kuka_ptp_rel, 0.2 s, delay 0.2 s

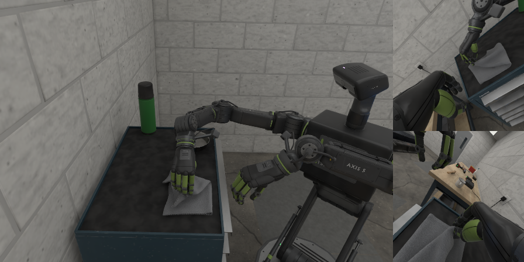R joints 101 57 -87 76 115 -59 -29, 594 -288 78, 14 15 -98, 69 69 20, 0, tips 12 41 124, 21 53 126, 3 54 126, -12 47 121, -28 49 109. L joints 112 12 -90 81 88 -57 31, 535 -108 142, 12 -12 -99, -71 69 -17, 26, tips 15 -26 124, 21 -67 125, 4 -68 125, -13 -68 122, -27 -69 110. Torso joints 351. Camera 1040 188 673, -61 -62 -49, -72 70 2

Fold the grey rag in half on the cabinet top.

R: PTP_REL {A1 -0.12, A2 -1.61, A3 -1.95, A4 -3.54, A5 2.14, A6 0.93, A7 -2.95}
L: PTP_REL {A1 0.13, A2 -0.01, A3 0.09, A4 -0.04, A5 0.11, A6 -0.12, A7 -0.04}
SET_torso({t1 -1.2})
